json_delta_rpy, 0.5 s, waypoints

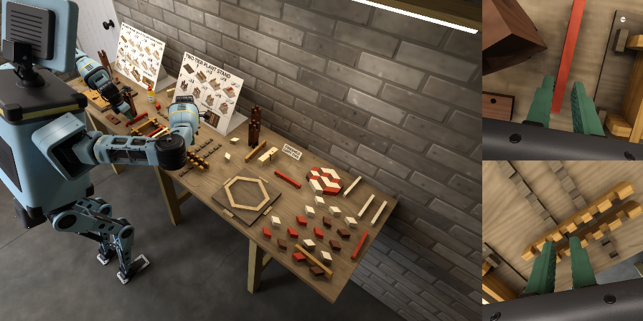R 461 -331 111, 0 0 -100, -39 -92 0, 17. L 413 102 46, 26 -1 -97, -5 -100 0, 21. Base. Camera -152 -1156 1076, 51 44 -74, 65 -76 0

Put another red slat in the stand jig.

{"right": {"position": {"x": -0.4, "y": 0.2, "z": 0.1}}, "left": {"position": {"x": 1.3, "y": -1.5, "z": -26.0}, "rotation": {"roll": -0.2, "pitch": 0.0, "yaw": 0.0}}, "base": {"forward": -0.5, "left": -0.1, "turn_left": 0.0}}
